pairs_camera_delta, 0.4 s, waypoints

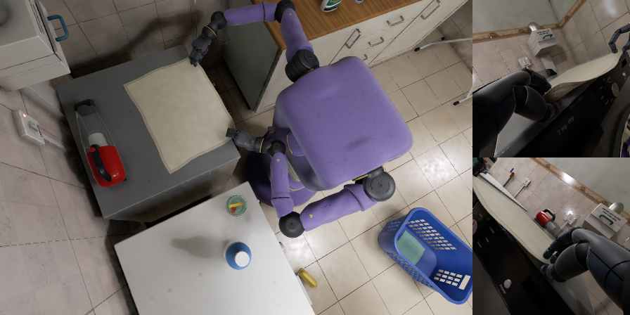R -182 -430 1120, -44 64 63, -42 47 -77, 10, tips 17 26 106, 26 52 107, 7 52 107. L -17 -96 1051, -62 -15 77, 74 21 64, 2, tips 18 -36 103, 26 -54 105, 7 -54 105. Camera 990, 12 -27 -96

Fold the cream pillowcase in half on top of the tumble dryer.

R: position x=+3 y=-1 z=-3 rotation rx=+0.0 ry=+0.1 rz=+0.0 grip=-10 thumb thumb_x=+0 thumb_y=+4 thumb_z=+0 index index_x=+0 index_y=-3 index_z=+0 middle middle_x=+0 middle_y=-10 middle_z=+0 | L: position x=+2 y=-4 z=-3 rotation rx=+0.0 ry=+0.0 rz=+0.0 grip=-1 thumb thumb_x=+0 thumb_y=+0 thumb_z=+0 index index_x=+0 index_y=+3 index_z=+1 middle middle_x=+0 middle_y=+0 middle_z=+1
